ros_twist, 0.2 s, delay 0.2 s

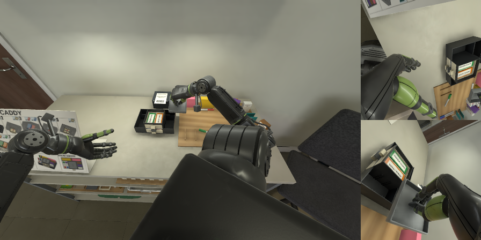R 370 -532 165, 31 -33 -89, 89 43 15, 0, tips 15 37 125, 25 52 126, 7 54 125, -10 43 56, -22 41 51. L 464 -177 178, -46 -85 -24, -28 -12 95, 96, tips 15 12 123, 21 -106 124, 4 -106 125, -13 -107 122, -28 -104 102. Base. Head -58 47. Camera 64 -70 620, 36 -58 -73, -85 -53 0

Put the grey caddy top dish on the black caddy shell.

right_twist: {linear: {x: 0.148, y: 0.162, z: -0.013}, angular: {x: 0.52, y: 0.40, z: 0.01}}
right_gripper: {position: 0.000}
right_thumb: {thumb_x: 0.000, thumb_y: 0.000, thumb_z: 0.000}
right_index: {index_x: 0.000, index_y: 0.000, index_z: 0.000}
right_middle: {middle_x: 0.000, middle_y: 0.000, middle_z: 0.000}
right_ring: {ring_x: 0.000, ring_y: 0.000, ring_z: 0.000}
right_little: {little_x: 0.000, little_y: 0.000, little_z: 0.000}
left_twist: {linear: {x: 0.002, y: -0.001, z: -0.001}, angular: {x: 0.00, y: 0.00, z: 0.00}}
left_gripper: {position: 0.096}
left_thumb: {thumb_x: 0.000, thumb_y: 0.000, thumb_z: 0.000}
left_index: {index_x: 0.000, index_y: 0.000, index_z: 0.000}
left_middle: {middle_x: 0.000, middle_y: 0.000, middle_z: 0.000}
left_ring: {ring_x: 0.000, ring_y: 0.000, ring_z: 0.000}
left_little: {little_x: 0.000, little_y: 0.000, little_z: 0.000}
cmd_vel: {linear: {x: 0.000, y: 0.000}, angular: {z: 0.00}}
head: {pan: 0.00, tilt: 0.00}
